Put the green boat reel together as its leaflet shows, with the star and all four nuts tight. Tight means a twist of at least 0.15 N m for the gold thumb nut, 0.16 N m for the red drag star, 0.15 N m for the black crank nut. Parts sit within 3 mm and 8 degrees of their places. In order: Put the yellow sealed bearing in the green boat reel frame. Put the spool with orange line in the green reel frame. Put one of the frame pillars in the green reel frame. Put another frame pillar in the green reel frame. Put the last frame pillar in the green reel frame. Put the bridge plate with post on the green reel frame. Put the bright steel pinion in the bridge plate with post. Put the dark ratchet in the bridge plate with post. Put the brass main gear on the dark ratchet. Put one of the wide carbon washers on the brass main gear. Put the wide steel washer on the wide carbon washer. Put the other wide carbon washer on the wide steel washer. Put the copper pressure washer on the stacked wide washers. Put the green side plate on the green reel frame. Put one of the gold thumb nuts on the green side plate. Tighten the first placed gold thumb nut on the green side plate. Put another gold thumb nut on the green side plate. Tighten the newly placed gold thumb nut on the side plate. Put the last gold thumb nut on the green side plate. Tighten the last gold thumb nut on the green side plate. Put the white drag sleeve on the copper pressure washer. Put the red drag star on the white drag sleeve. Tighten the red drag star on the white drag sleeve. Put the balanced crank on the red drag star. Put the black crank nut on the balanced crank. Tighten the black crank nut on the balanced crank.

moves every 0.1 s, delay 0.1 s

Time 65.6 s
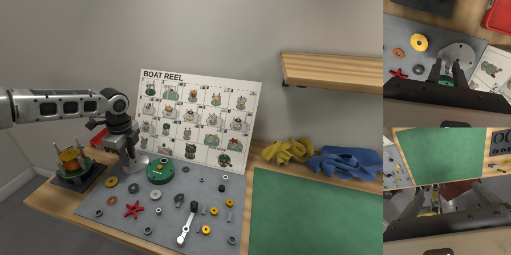C536 R598533287500600500597500477110e622511227 L448613357500600500531500595026e404536304 E513536

hold
hold
hold
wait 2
L500486500
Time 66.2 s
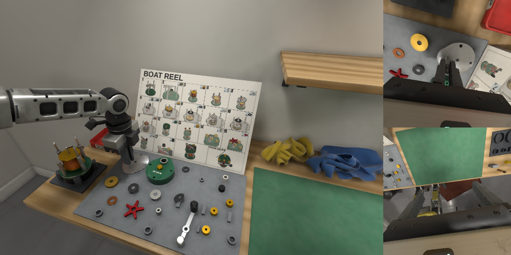C536 R598533287500600500597500477110e622511227 L448613357500600500531500595009e404536304 E513536

L500471500
L500459500e495483496
L499454499e496479496
L498451499
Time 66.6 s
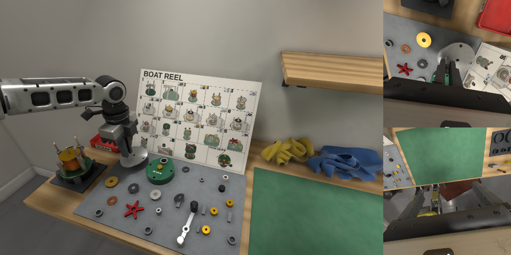C536 R598534287500600500597500477110e622511227 L448602356500600500531500595009e403532303 E513536

L493454498
L480461495
L466471491
L457480488
